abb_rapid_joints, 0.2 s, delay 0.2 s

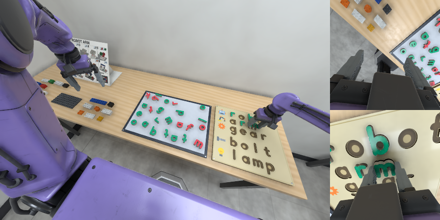R joints 108 50 49 75 -48 -79 40, 577 -385 27, 0 0 -100, 0 -100 0, 43. L joints 164 -9 -44 109 41 -78 6, 380 460 269, 0 0 -100, 56 -83 0, 94. Torso joints 705. Base. Camera 120 22 604, 56 18 -81, 31 -95 0
T_ROB_R: MoveAbsJ [107.8,49.8,48.8,75.5,-48.2,-79.2,40.2], vmax, fine, tool0;
T_ROB_R: g_MoveTo 43.5;
T_ROB_L: MoveAbsJ [164.5,-8.9,-44.2,109.5,40.6,-78.1,6.5], vmax, fine, tool0;
T_ROB_L: g_MoveTo 94.0;
Set_torso [705.3];
Set_base [0.0,0.0,0.0];

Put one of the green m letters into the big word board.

T_ROB_R: MoveAbsJ [106.8,49.5,48.5,75.4,-48.9,-77.7,39.3], vmax, fine, tool0;
T_ROB_R: g_MoveTo 35.8;
